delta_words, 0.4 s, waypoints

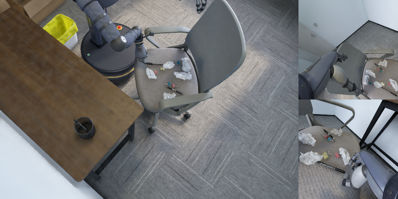R 82 1407 921, 36 93 2, -4 3 -100, 14, tips 17 26 106, 17 67 108, 6 44 74, -10 40 66, -22 40 59. L 260 832 874, 0 100 0, -78 0 63, 96, tips 15 12 123, 21 -106 124, 4 -106 125, -13 -107 122, -28 -104 102. Camera 1927, 7 92 40, 100 -7 0

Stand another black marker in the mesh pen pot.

R right 24 down 62 near 5 ccw 2 close 1i500500500m500500500l500500500 L right 0
